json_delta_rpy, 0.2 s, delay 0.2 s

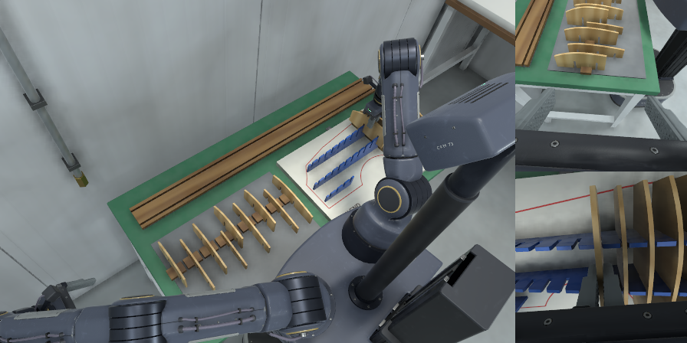R 334 -538 111, 0 0 -100, -11 -99 0, 5. L 395 510 211, -9 -76 -64, -99 11 0, 110. Base. Camera -22 465 1191, 37 -42 -83, -69 -72 5

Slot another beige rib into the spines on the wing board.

{"right": {"position": {"x": -0.6, "y": -0.4, "z": -4.4}, "grip": 0.00}}
